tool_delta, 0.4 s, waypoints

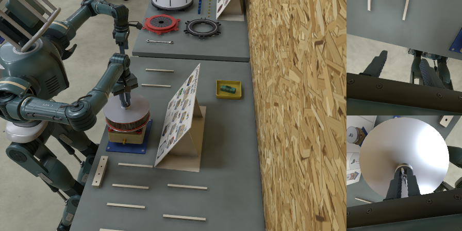R -216 993 1144, 0 100 0, -84 -1 -54, 13. L -254 968 1501, 0 100 0, -10 0 -100, 70. Base. Camera 2019, -1 68 73, 100 1 0

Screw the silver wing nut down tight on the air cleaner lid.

R499499500500500597487 L500500500 B500500500
